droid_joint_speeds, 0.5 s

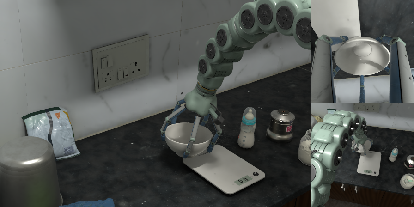R joints 10 22 -2 16 8 10 -44, 670 -68 105, 30 1 -95, 82 51 27, 138, tips 0 -78 191, 68 -22 192, 43 59 192, -44 60 192, -70 -23 192. Torso joints 305. Camera -272 813 884, 70 -55 -46, -61 -79 4

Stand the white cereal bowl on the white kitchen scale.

[0.09, -0.07, 0.20, 0.13, -0.05, -0.09, -0.45, 0.33, 0.000, 0.000, 0.000, 0.000, 0.000, 0.000, 0.000, 0.000, 0.000, 0.002, -0.001, -0.002, -0.002, 0.001, 0.000, 0.000]
